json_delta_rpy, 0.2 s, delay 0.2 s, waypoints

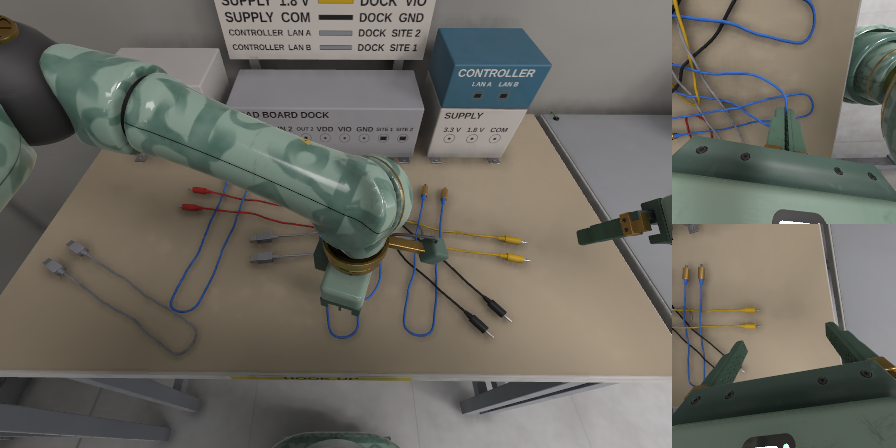R 385 -397 131, 39 0 -92, 1 -100 0, 110. L 337 -21 57, 3 0 -100, -95 30 -3, 2. Base. Head 0 54. Camera 153 0 472, 59 0 -80, 0 -100 0

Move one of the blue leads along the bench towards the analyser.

{"right": {"position": {"x": 0.7, "y": 0.3, "z": -0.5}, "rotation": {"roll": 0.1, "pitch": -0.6, "yaw": 0.1}}, "left": {"position": {"x": 20.2, "y": -2.7, "z": 107.4}, "rotation": {"roll": -1.9, "pitch": -5.1, "yaw": 0.1}, "grip": 0.00}, "base": {"forward": -0.2, "left": 0.0, "turn_left": 0.0}, "head": {"pan": 0.0, "tilt": -0.1}}
